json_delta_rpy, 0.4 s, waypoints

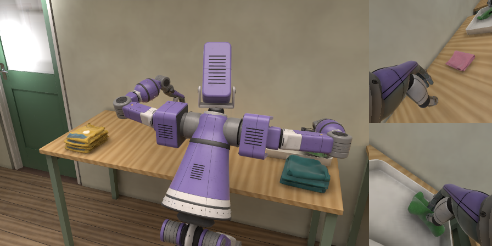R 575 -424 72, 16 0 -99, 99 0 16, 6, tips 14 39 123, 21 59 125, 5 61 125, -13 56 122. L 504 350 202, 0 0 -100, -90 43 0, 34, tips 15 -22 125, 21 -71 125, 4 -71 125, -13 -72 122. Base. Camera -1116 -365 879, 85 36 -39, 38 -92 -1

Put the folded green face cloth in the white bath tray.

{"right": {"position": {"x": -8.9, "y": -0.1, "z": -13.3}, "rotation": {"roll": 0.1, "pitch": 4.2, "yaw": 0.0}, "grip": 0.00, "thumb": {"thumb_x": 3.2, "thumb_y": 15.1, "thumb_z": -6.0}, "index": {"index_x": -0.3, "index_y": -9.1, "index_z": -2.8}, "middle": {"middle_x": -0.2, "middle_y": -5.4, "middle_z": -2.3}, "ring": {"ring_x": -0.5, "ring_y": -0.1, "ring_z": 0.0}}, "left": {"position": {"x": 0.0, "y": 0.1, "z": 0.0}, "thumb": {"thumb_x": 0.2, "thumb_y": 0.0, "thumb_z": 0.0}, "index": {"index_x": -0.1, "index_y": -0.4, "index_z": -0.1}, "middle": {"middle_x": 0.0, "middle_y": -0.1, "middle_z": 0.0}, "ring": {"ring_x": 0.0, "ring_y": -0.1, "ring_z": 0.0}}, "base": {"forward": 0.0, "left": 0.1, "turn_left": 0.0}}
